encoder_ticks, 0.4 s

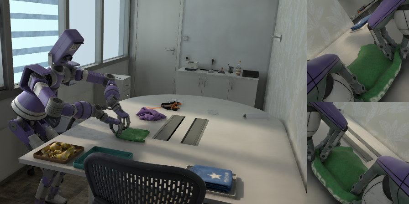R joints 101 38 -93 102 22 -47 67, 592 -37 25, 23 10 -97, 88 39 25, 4, tips 17 34 125, 24 53 126, 4 53 125, -13 49 123. L joints 108 44 -102 105 21 -40 72, 591 83 26, 23 -10 -97, -88 39 -25, 4, tips 16 -32 126, 27 -49 125, 4 -53 126, -12 -47 122. Torso joints 331. Base. Camera 1371 -1860 782, -27 93 -26, 95 30 6
3202,2476,990,3213,2303,1515,2810,4,17,34,125,24,53,126,4,53,125,-13,49,123,3281,2550,884,3238,2291,1591,2872,4,16,-32,126,27,-49,125,4,-53,126,-12,-47,122,331,0,0,2048

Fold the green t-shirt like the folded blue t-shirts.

3263,2488,996,3247,2418,1470,2758,0,18,59,115,20,38,119,4,47,121,-13,48,122,3360,2556,871,3269,2431,1553,2805,0,18,-62,115,19,-35,119,4,-44,122,-12,-47,121,331,0,0,2048
